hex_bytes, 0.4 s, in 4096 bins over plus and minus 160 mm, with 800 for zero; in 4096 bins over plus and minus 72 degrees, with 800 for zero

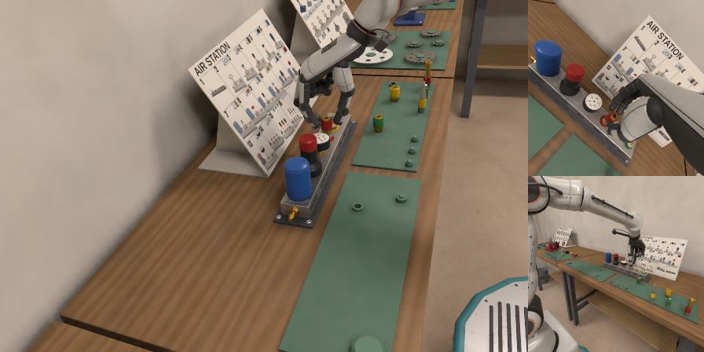R 81 507 909, 1 100 1, -98 1 17, 29, tips 21 41 177, 34 91 179, 9 91 178, -14 57 94, -31 56 85. Base. Camera 598, -8 58 81, 99 13 0

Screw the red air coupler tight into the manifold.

7F47FC8037FA7FE4D9CA1800800800800800800800800800800800800800800800800800800
